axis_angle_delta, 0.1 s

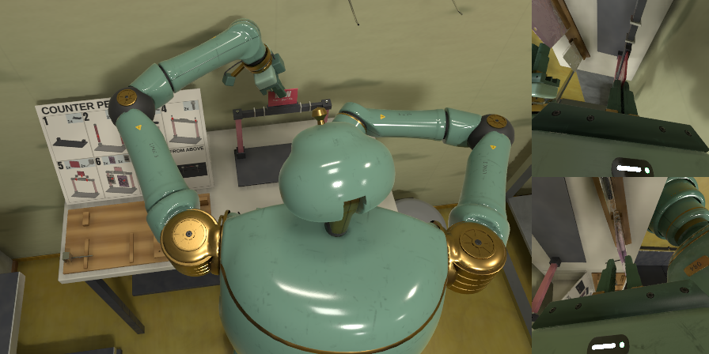R 346 5 173, -20 31 -93, -86 -51 1, 18. L 540 103 282, 8 -42 -91, 98 20 0, 2. Base. Camera -277 90 1232, 51 3 -86, 6 -100 0

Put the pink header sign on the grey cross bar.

left position: 0.0 0.0 -0.2; rotation: 0.40 -0.90 -0.20 0.1; gripper: 0.1
base: 0.0 0.0 0.0
